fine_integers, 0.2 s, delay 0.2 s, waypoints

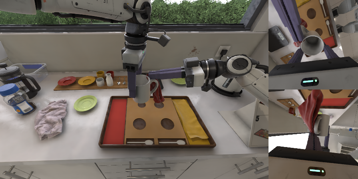R 515 -95 244, 30 92 -26, -95 31 1, 3. L 500 -28 196, 2 0 -100, -95 31 -2, 78. Base. Head -3 39. Camera 156 -5 465, 78 -4 -63, -5 -100 0
51483,-9510,24427,-11236,15725,8757,309,49986,-2770,19569,-18291,25327,-146,7755,0,0,0,-531,6802

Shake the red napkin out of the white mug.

51648,-9557,23825,-11267,15568,8694,0,49971,-2519,18782,-18367,25361,73,6714,-1,6,5,-639,6836
